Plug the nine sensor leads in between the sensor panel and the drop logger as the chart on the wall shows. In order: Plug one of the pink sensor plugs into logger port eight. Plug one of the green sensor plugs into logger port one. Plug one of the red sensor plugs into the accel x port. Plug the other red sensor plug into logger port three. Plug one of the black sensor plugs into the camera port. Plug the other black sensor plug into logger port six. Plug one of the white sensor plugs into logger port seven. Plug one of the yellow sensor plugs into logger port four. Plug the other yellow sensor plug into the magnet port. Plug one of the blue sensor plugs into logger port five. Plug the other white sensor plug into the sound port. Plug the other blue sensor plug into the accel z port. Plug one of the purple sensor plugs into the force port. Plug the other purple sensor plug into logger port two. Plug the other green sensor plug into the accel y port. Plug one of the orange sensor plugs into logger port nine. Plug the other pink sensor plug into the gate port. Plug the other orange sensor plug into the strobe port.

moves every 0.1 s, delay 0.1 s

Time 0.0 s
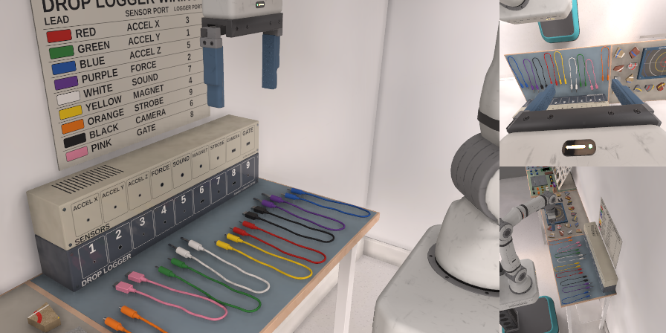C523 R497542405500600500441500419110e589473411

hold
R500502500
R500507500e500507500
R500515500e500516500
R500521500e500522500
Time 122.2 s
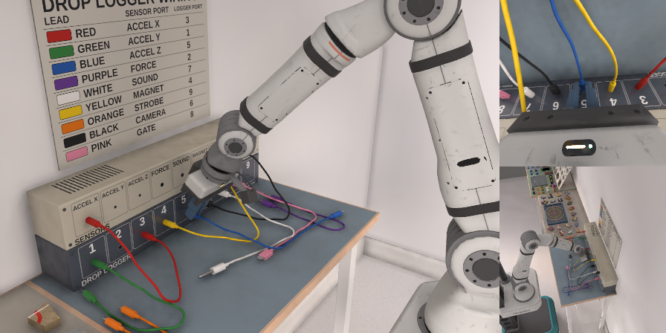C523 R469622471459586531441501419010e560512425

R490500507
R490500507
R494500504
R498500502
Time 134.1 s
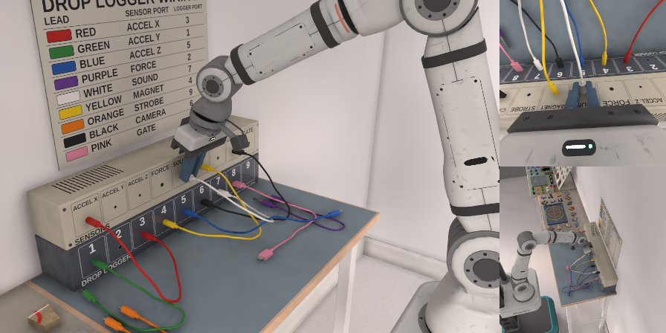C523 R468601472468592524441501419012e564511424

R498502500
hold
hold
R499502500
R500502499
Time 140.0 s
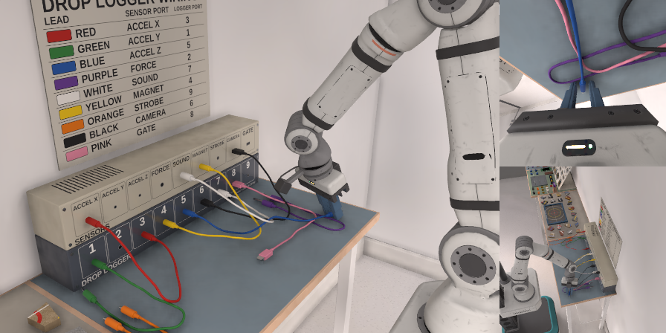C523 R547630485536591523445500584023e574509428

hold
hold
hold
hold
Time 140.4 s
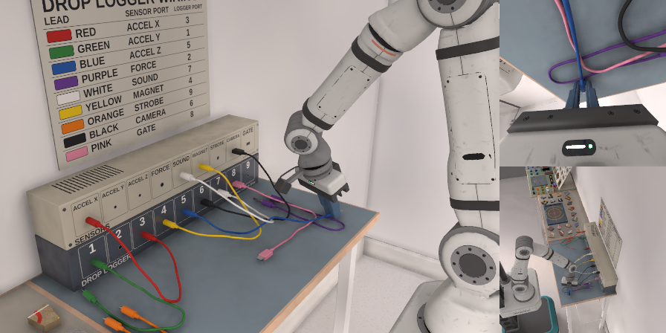C523 R547630485536590523445500584010e574509428

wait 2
R497488498500497500500
R493474497500494500500
R487455494500490500500
R482444492500487500500
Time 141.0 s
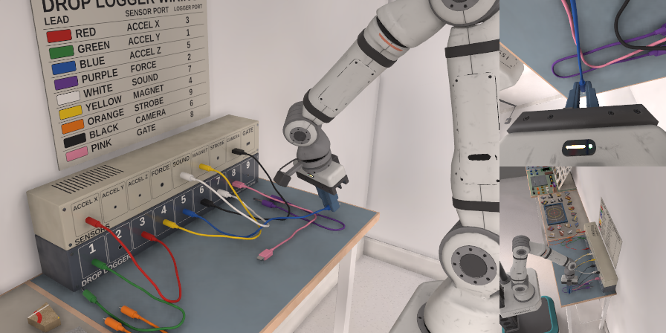C523 R545623484534591525441500580010e577508425

R477439489500484500500
R473443486500482499500
R464457482500479499500
R454472477500477499500
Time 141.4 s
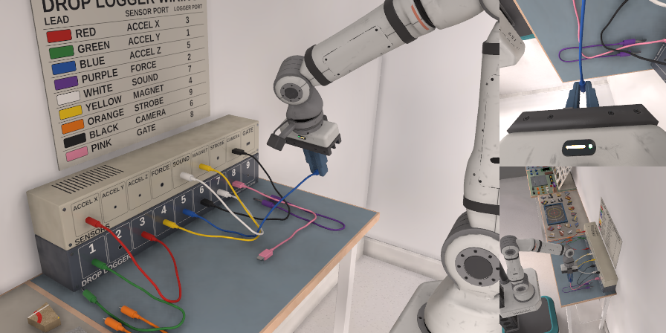C523 R533598478526590534421500561010e589506413

R445486473499473500500
R438495470499471500500
R435499468499470500500
R433500467500469501500
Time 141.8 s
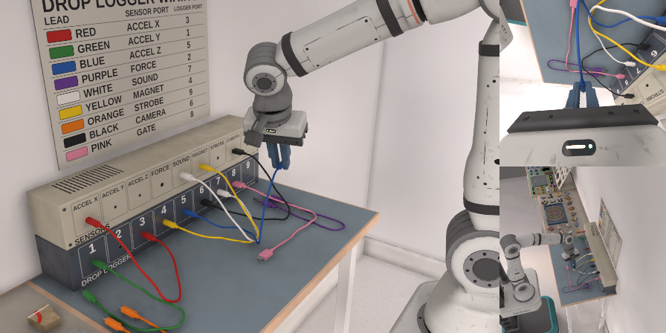C523 R509594466512590541403501526010e583506414

R434499467499466501500
R435498467499464501500
R440497469499462500500
R445498471500461501500
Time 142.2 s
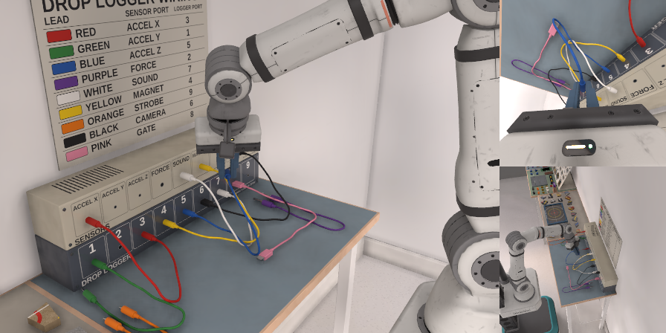C523 R486593455494591542401501484010e576507414

R450498474500460501500
R453500476499461501500
R457508483499467500500
R463517491500474500500
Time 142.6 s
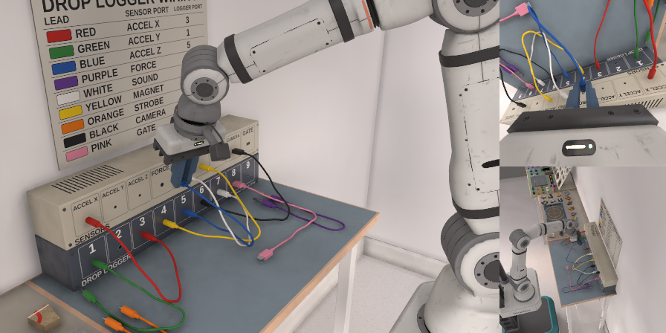C523 R464593444472591531427501431010e567509414

R472523499500483501500
R482523504499490501500
R491515504
R496506502500499500500
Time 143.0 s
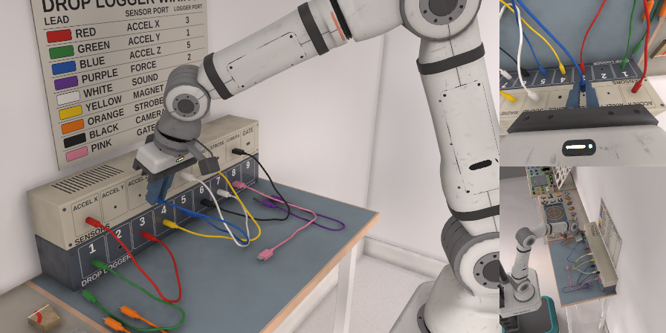C523 R455601444467591525440500420010e559512416

hold
hold
hold
R498499503
R495498506
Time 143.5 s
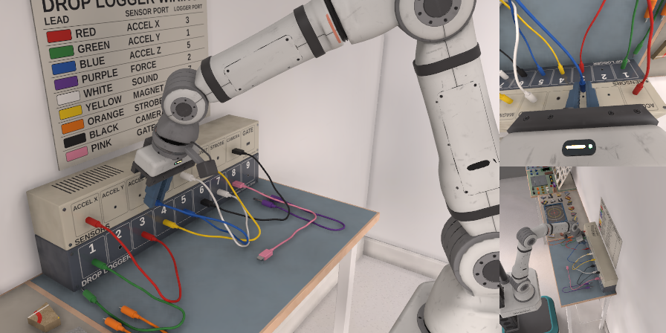C523 R455601445467591526440501420010e559512416

R495499506
R496500504
R497500502
R497500502
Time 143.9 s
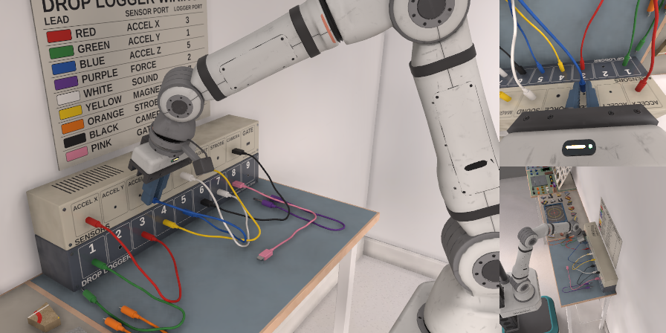C523 R453601447467591526440501420010e557513417

R498499502
R497499503
hold
hold
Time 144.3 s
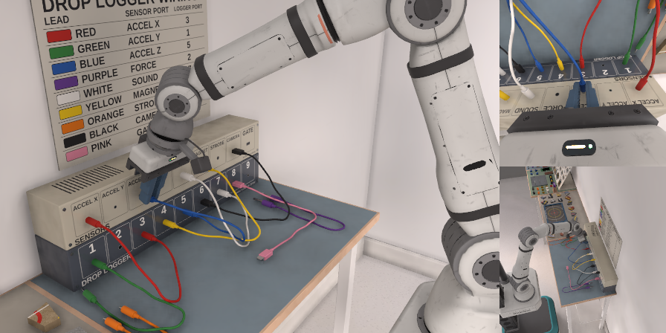C523 R452601447467591525440501420010e557513417

hold
R496500503
R493500506
R490500507
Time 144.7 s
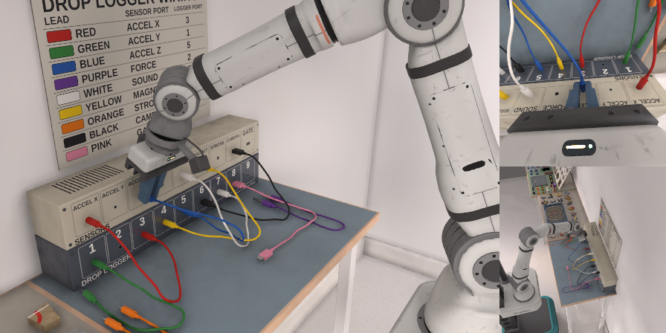C523 R451601448467591525440501420010e555513418

R490500508
R490500508
R494500505
R497500503
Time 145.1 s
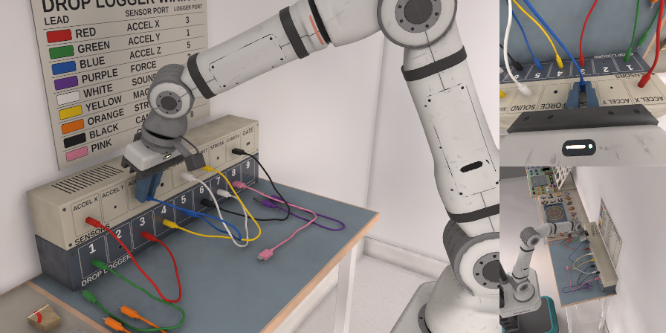C523 R450601449468591525440501420010e554514418

R501500500
hold
hold
hold
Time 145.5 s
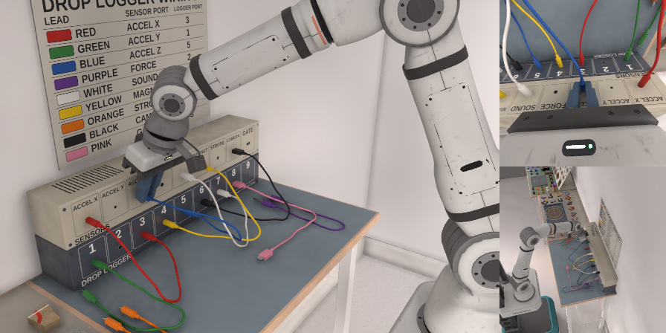C523 R450601449466591526440501420010e555513418

R500500500500500500514
R500499501500500500512
hold
hold
R500500500
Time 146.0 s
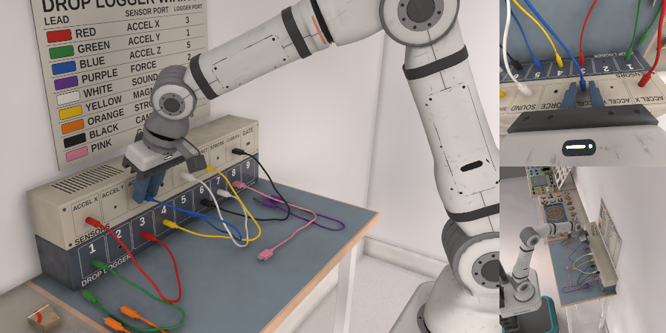C523 R450601449466591526440501420022e555513418

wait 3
R504488497500500500505
R509474493
R515457490
R520451491
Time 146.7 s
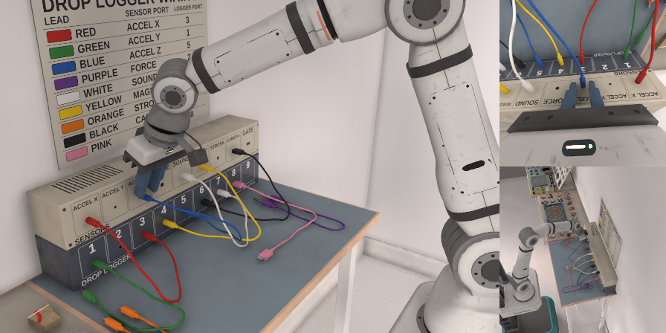C523 R452596448466591526440501420022e558512417

R524456499500500500505
R528469510500500500505
R533486526
R539498539
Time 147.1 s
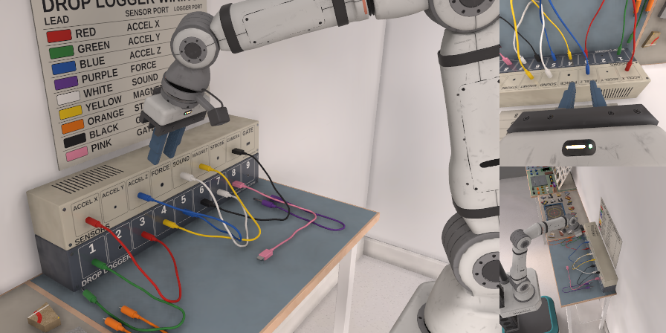C523 R463578448466590526440500420027e574508415

R544505548
R546509551500501499500
R547510553500501499503
R547511553
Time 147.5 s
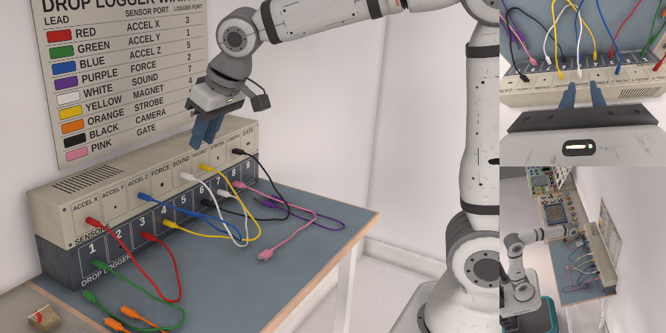C523 R479580465466591525440500420027e582506416

R548511553
R547512552501501500495
R544515549
R540521544
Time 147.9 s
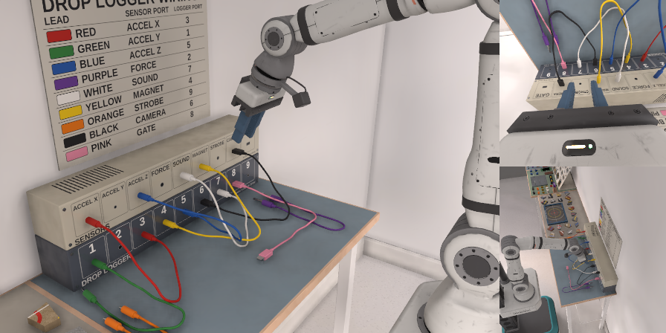C523 R501585488466591526440500420028e588506416

R531534534
R521547525
R513558517
R510561512
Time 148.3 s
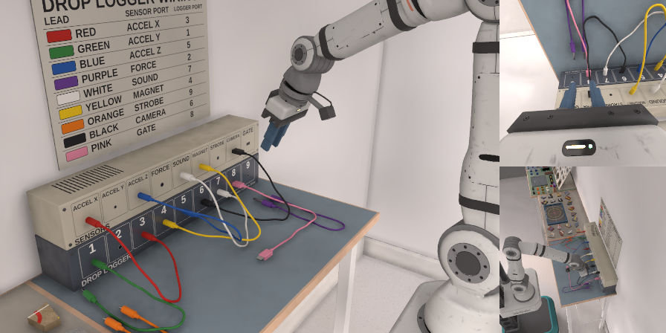C523 R512597500466591526440500420025e586506420

R508550507
R506534505
R503517502
hold
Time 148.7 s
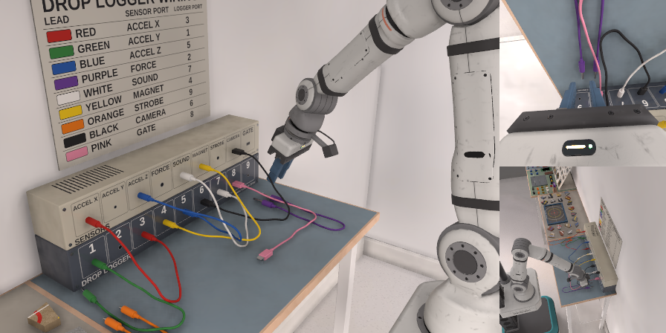C523 R515619504467591526439500420025e579509430

hold
hold
R501507500500501500500
R502515499500503500500
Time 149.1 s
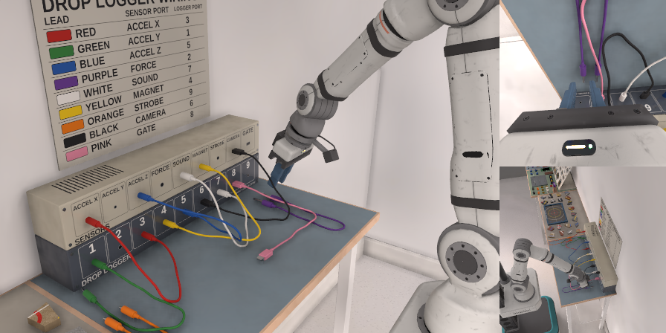C523 R515619504467591526439501421025e579509430

R503520498
R502519498500502500500
R502517499
R501514500
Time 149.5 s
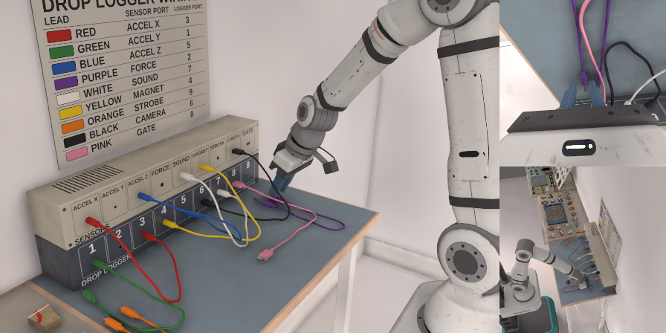C523 R516627503467591527437501423025e576510434

R501508500
hold
R500500500500500500475
hold
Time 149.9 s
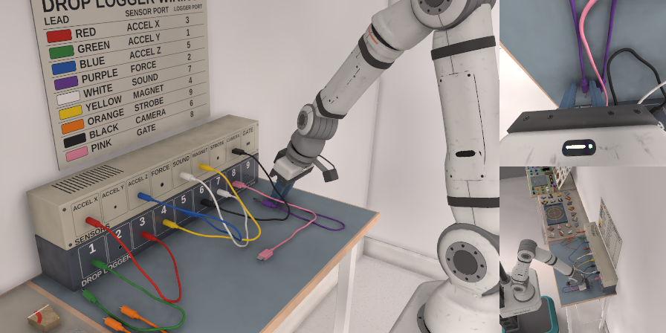C523 R517630503467591527437501423025e575510436

hold
hold
hold
R500500500
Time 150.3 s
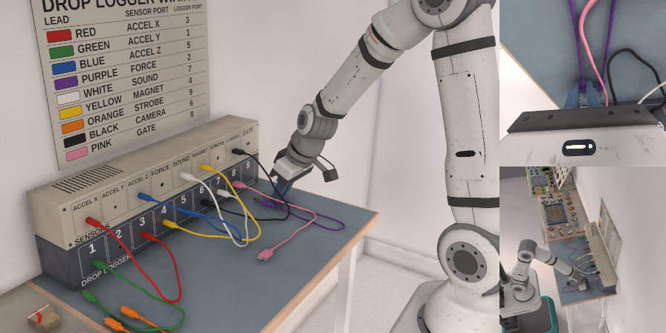C523 R517630503468591527437501423012e575510436

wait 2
R502487498
R505472496
R507452495500502500500
R507441498500504500500
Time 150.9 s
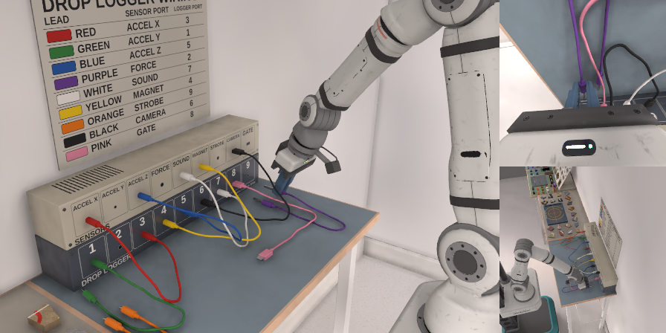C523 R518620502468590528436500423012e580508428

R501433506500508500500
R494431515500512500500
R488432522499515499500
R486433525500516499500
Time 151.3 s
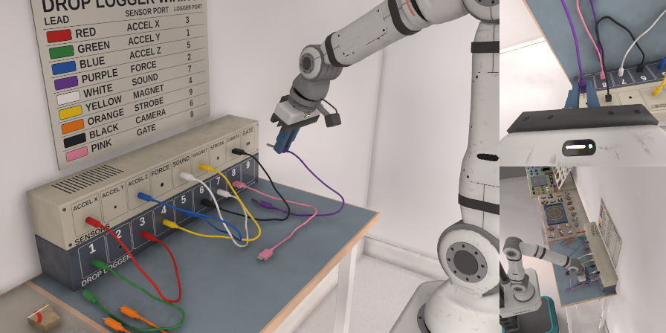C523 R517592507472591532425500434012e586506420

R487435525500516500500
R488435524500515500500
R489435522500513500500
R489436521501511500500
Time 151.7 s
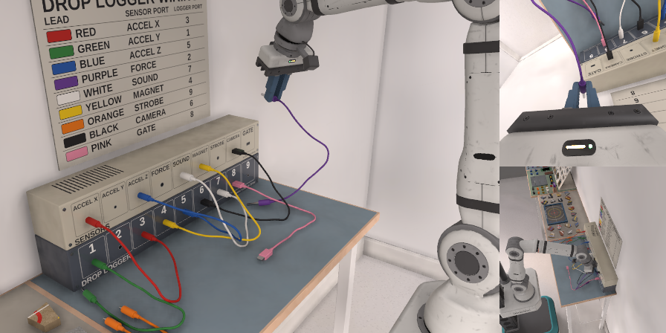C523 R512568516479591536414501450012e584507422

R490437519501509500500
R491438517500507500500
R492439516500506501500
R493441513500505500500
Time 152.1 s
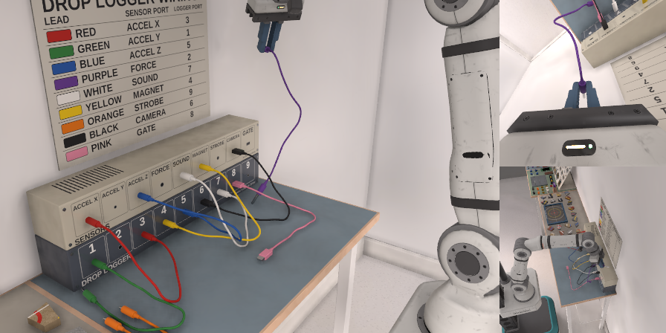C523 R508539524484591539408501462012e575510432

R493449501500504500500
R491459487500504500500
R490468467501505500500
R489474452501505500500
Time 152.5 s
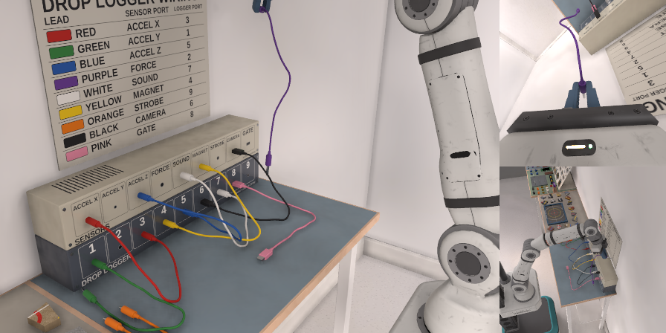C523 R506522521487591540406501467012e570512438

R489479440500506500500
R489482435499506500500
R488488433499506500500
R488493432499506500500
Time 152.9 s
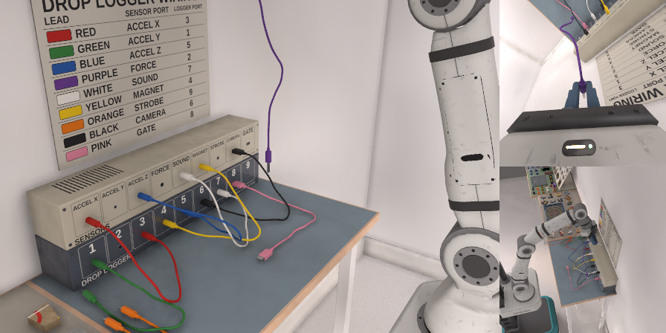C523 R500513494491590542403501477012e571509426

R488499431499506500500
R488505432499506500500
R487512432499506500500
R487515432499506500500
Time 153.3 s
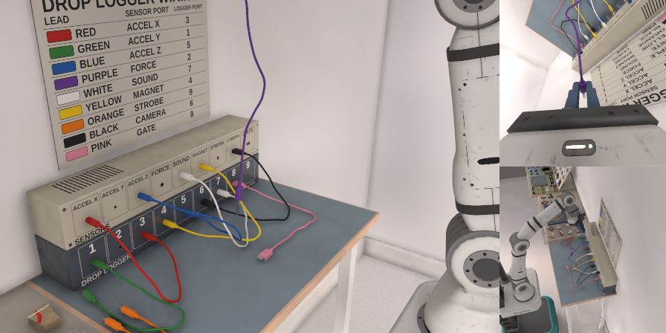C523 R495515466494590543401501486012e575507417

R487517433499506500500
R487518433499507500500
R487520434499506500500
R488521438499506499500
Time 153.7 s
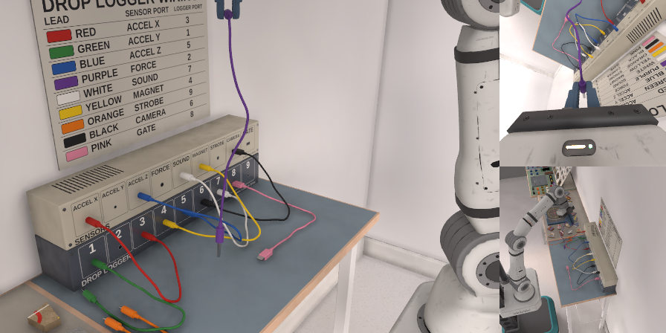C523 R489521439498590543400500495012e575507411

R491525453499504500500
R494529469499503500500
R498526486
R500522496499499500500
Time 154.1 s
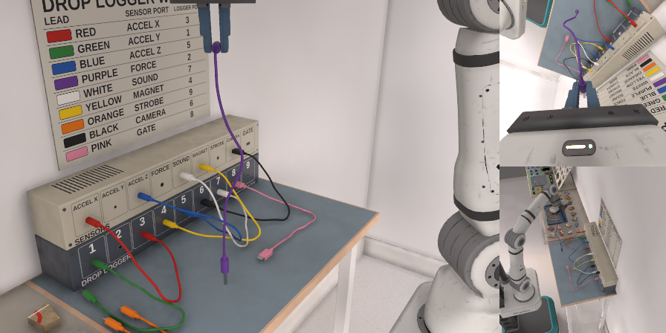C523 R486532424501590543400501500012e574507409

R503525505499494500500
R506532511500488500500
R510537518500478500500
R511539523500470500500
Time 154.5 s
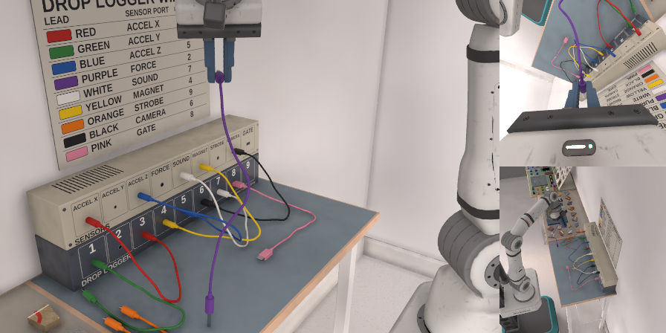C523 R488542427496590543401501488012e580506410

R505544526499467500500
R494552527499468500500
R482558527500472500500
R474559525500477500500
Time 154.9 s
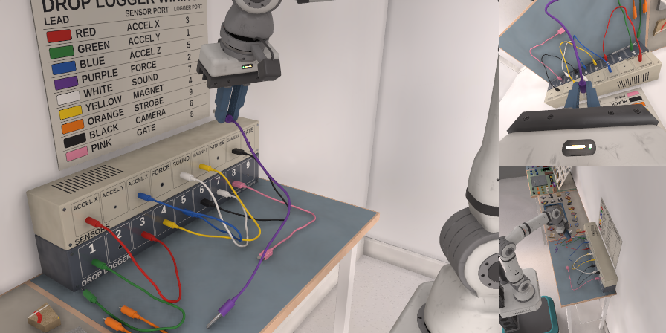C523 R488565439476591535418501442012e594506411

R468560524500480500500
R466559523500482500500
R468555522500485501500
R470550520500488501500
